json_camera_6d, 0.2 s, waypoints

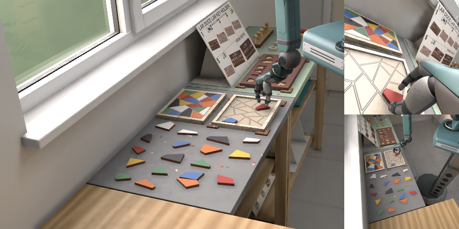R 346 -49 1913, 0 91 42, -43 -39 82, 18, tips 15 24 125, 15 70 125, 6 44 74. Base. Camera 866, -8 -89 -44
{"arm": {"position": [0.346, -0.049, 1.913], "rotation": [-0.902, 0.179, -0.392, -0.431, -0.385, 0.816], "gripper": 0.018, "thumb": [0.015, 0.024, 0.125], "index": [0.015, 0.070, 0.125], "middle": [0.006, 0.044, 0.074]}, "base": [0.000, 0.000, 0.000]}

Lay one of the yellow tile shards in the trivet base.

{"arm": {"position": [0.345, -0.060, 1.908], "rotation": [-0.902, 0.178, -0.394, -0.432, -0.384, 0.816], "gripper": 0.018, "thumb": [0.015, 0.024, 0.125], "index": [0.015, 0.069, 0.125], "middle": [0.006, 0.044, 0.074]}, "base": [0.000, 0.000, 0.000]}
